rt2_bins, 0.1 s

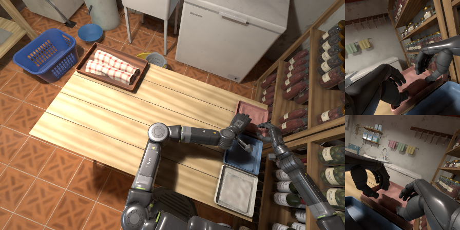R 697 -148 50, 34 49 -80, 83 24 50, 20, tips 15 29 124, 21 64 125, 4 65 125, -13 65 122, -28 67 109. L 686 -70 50, 44 -39 -81, -87 6 -49, 20, tips 15 -30 124, 21 -64 125, 4 -64 125, -13 -65 122, -28 -67 109. Base. Camera 209 215 858, 38 10 -92, 46 -88 9

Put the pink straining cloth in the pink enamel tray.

0 128 128 134 128 128 128 202 128 128 128 128 128 128 128 128 128 128 128 128 128 128 128 128 128 135 128 128 128 203 128 128 128 128 128 128 128 128 128 128 128 128 128 128 128 128 128 128
